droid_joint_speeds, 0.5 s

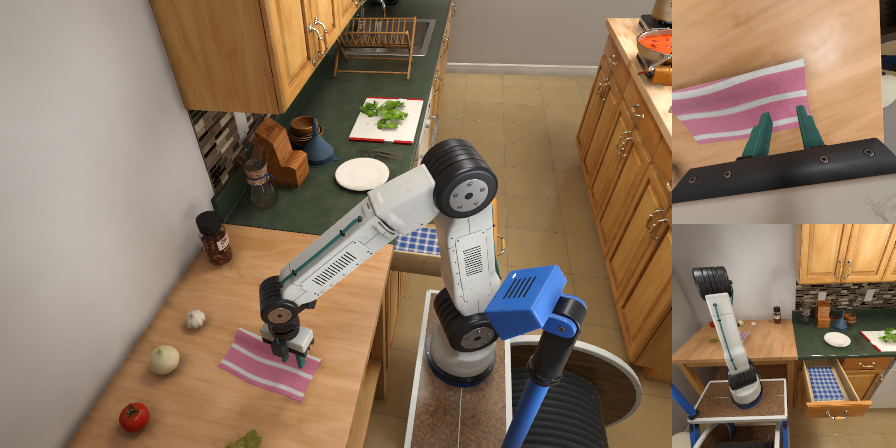R joints -25 4 125 0 51 125, 626 152 986, 1 0 -100, -98 17 0, 34. Camera 305 666 1924, 24 -71 -66, -96 -26 -8

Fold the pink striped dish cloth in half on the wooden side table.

[-0.05, 0.06, 0.08, -0.01, -0.12, 0.08, 0.69]
